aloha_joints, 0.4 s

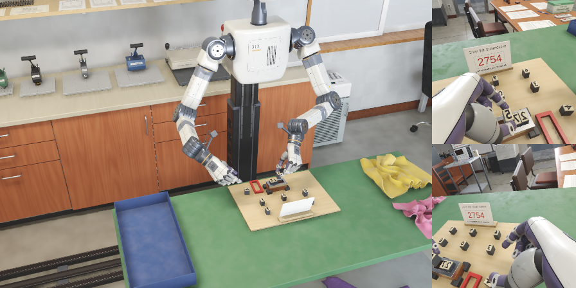R joints 9 30 5 86 78 -63 3, 559 -283 128, 0 77 -64, 100 0 0, 27, tips 15 18 124, 15 76 125, 6 44 74, -10 40 66, -21 39 60. L joints 33 16 -58 92 17 -51 73, 548 -82 93, -1 -56 -83, -100 1 0, 9, tips 16 -29 124, 15 -62 125, 7 -45 64, -10 -43 56, -22 -42 52. Torso joints 820. Base. Camera 1942 -804 1260, -80 25 -55, 30 95 -1
[0.569, 0.272, -1.015, 1.597, 0.304, -0.892, 1.274, 0.10, 0.016, -0.029, 0.124, 0.015, -0.062, 0.125, 0.007, -0.045, 0.064, -0.010, -0.043, 0.056, -0.022, -0.042, 0.052, 0.163, 0.524, 0.084, 1.499, 1.360, -1.098, 0.046, 0.28, 0.015, 0.018, 0.124, 0.015, 0.076, 0.125, 0.006, 0.044, 0.074, -0.010, 0.040, 0.066, -0.021, 0.039, 0.060, 0.820, 0.000, 0.000, 0.000]

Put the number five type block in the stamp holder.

[0.567, 0.274, -1.015, 1.593, 0.302, -0.883, 1.272, 0.00, 0.017, -0.046, 0.119, 0.018, -0.046, 0.120, 0.007, -0.045, 0.064, -0.011, -0.043, 0.057, -0.022, -0.042, 0.051, 0.163, 0.524, 0.084, 1.499, 1.360, -1.098, 0.046, 0.29, 0.014, 0.017, 0.124, 0.015, 0.076, 0.125, 0.006, 0.044, 0.075, -0.010, 0.040, 0.067, -0.021, 0.039, 0.060, 0.820, 0.000, 0.000, 0.000]
